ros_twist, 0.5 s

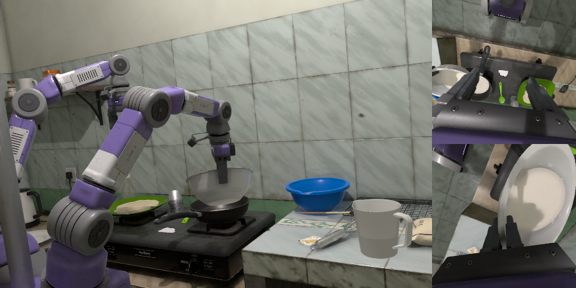R 543 -245 189, 12 11 -99, 76 63 16, 13. L 428 41 365, 0 0 -100, 0 100 0, 94. Camera -571 -963 459, 83 54 -12, 53 -84 -11

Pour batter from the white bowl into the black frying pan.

right_twist: {linear: {x: 0.000, y: 0.001, z: 0.004}, angular: {x: -0.03, y: 0.03, z: 0.00}}
right_gripper: {position: 0.000}
left_twist: {linear: {x: 0.000, y: 0.000, z: 0.000}, angular: {x: 0.00, y: 0.00, z: 0.00}}
left_gripper: {position: 0.094}
